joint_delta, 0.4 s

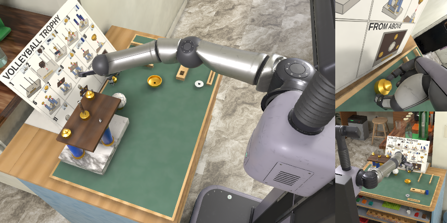R joints 86 16 62 37 -106 -75 104, 656 -246 26, 0 0 -100, 27 -96 0, 19, tips 13 17 104, 13 61 105, 5 37 62, -8 34 55. Torso joints 752. Base. Camera 207 372 866, 19 -53 -83, -94 -33 -1

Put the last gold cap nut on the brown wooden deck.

R499500500501500500501505t499498500i499503500m500500501r500501501 B500500500
